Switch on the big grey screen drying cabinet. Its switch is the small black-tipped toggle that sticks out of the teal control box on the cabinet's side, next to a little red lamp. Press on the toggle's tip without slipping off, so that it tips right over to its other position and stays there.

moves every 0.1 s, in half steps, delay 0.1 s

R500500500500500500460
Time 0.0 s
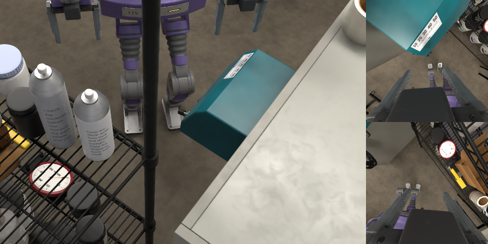C559 R453726438500600500402500482080e452685538 L546723446500600500401500485080e540689542

R506504499496498498460
R515510493489492493460
R527518487479488488460
R536524482474486483460
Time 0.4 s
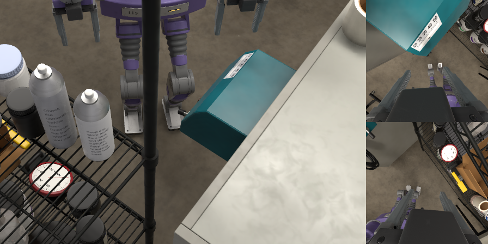C559 R456727436504600494402503478056e452684540 L546723446500600500401500485080e540689542

R544528480472482481460
R548530481470482481464
R550532479470482481500
R548530479470482481500
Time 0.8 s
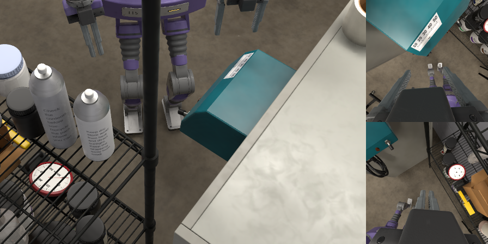C559 R465734432519595474407509465000e452682551 L546723446500600500401500485080e540689542

R549528477470482481500
R548526479472484481500
R550526479472484481500
R552528481470482481500
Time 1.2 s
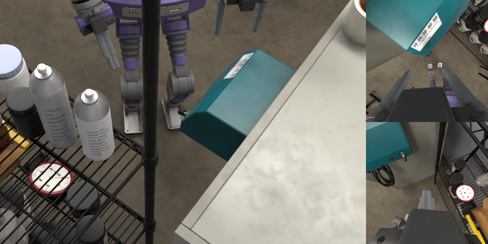C559 R476740428536584458414512451000e451681557 L546723446500600500401500485080e540689542

R552528483470482481500
R552528483470482479500
R550526483470482481500
R548526483472482481500
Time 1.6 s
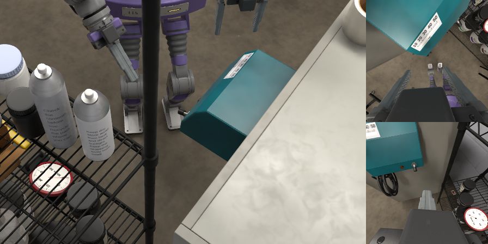C559 R487746424553566447423511437000e451681558 L546723446500600500401500485080e540689542

R548526483472482481500
R548526483470482481500
R546524485470482481500
R541520488472482481500
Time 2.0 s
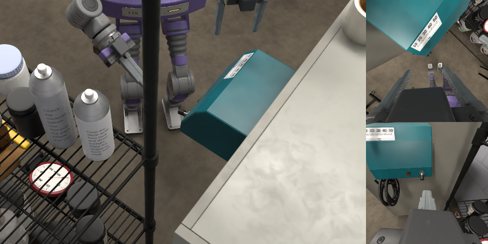C559 R497752420568545442434506425000e452682551 L546723446500600500401500485080e540689542

R535514492476484483500
R525512492479488488500
R515508495487492493500
hold
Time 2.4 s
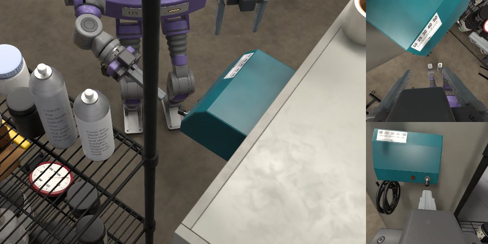C559 R504755418578527444442499419000e452684540 L546723446500600500401500485080e540689542

hold
R502502500
R511512493
R520524486
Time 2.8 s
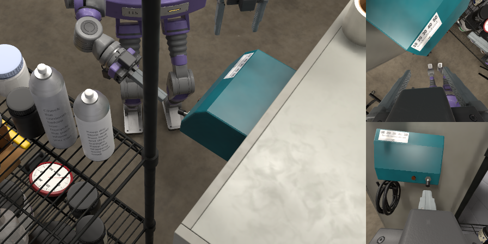C559 R505755418579526444443498418000e452685538 L546723446500600500401500485080e540689542

R528532479
R535532475
R535528473
R535518475
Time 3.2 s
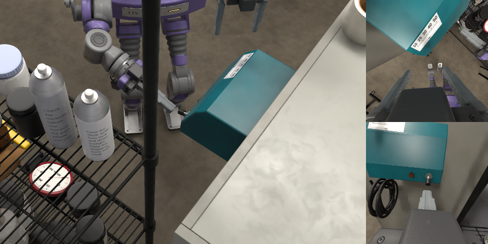C559 R511762413579526444443498418000e454688531 L546723446500600500401500485080e540689542

R526508481500500500500
R517498490
R506488497
R498480500
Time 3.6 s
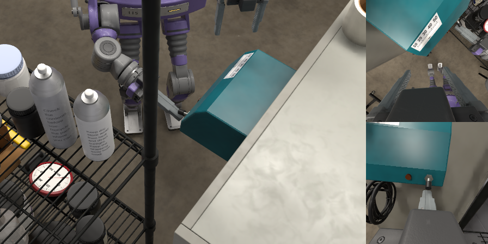C559 R516763410579526444443498418000e455690526 L546723446500600500401500485080e540689542

R496478502
R498478500
R500480500
R500484500
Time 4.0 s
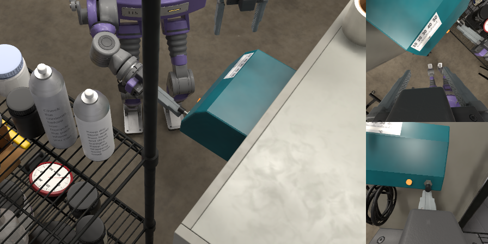C559 R515759410579526444443498418000e455689529 L545723446500600500401500485080e540689542

R500490500
R502492498
hold
hold
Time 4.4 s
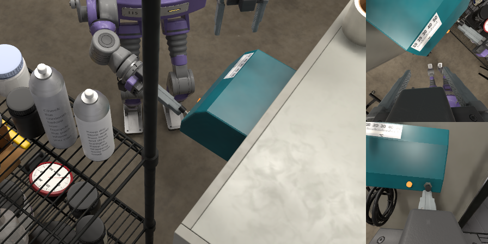C559 R515757410579527445443498418000e455688530 L545723446500600500401500485080e540689542

R496500504
R485506509498500498540
R468504521498500498540
R453498531500500498540
